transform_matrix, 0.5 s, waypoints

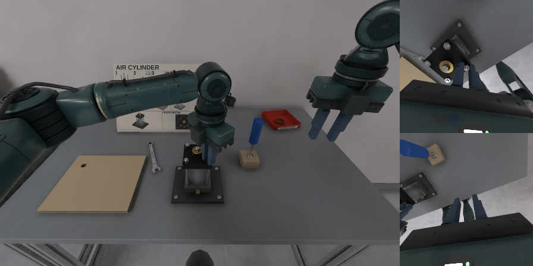R 419 -274 256, 0 0 -100, -17 -99 0, 28. L 440 -24 160, 1 0 -100, -78 -62 0, 12. Base. Head 0 38. Camera 116 0 496, 79 0 -62, 0 -100 0
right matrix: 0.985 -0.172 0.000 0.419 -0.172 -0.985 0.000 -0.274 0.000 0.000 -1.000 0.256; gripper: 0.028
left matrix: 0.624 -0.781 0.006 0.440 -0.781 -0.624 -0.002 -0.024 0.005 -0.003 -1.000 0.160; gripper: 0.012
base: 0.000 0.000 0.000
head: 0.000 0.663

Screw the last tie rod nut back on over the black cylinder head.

right matrix: 0.987 -0.163 0.000 0.419 -0.163 -0.987 0.001 -0.273 0.000 -0.001 -1.000 0.256
left matrix: 0.707 -0.708 -0.004 0.440 -0.708 -0.707 -0.001 -0.024 -0.002 0.004 -1.000 0.159; gripper: 0.027
head: 0.002 0.661
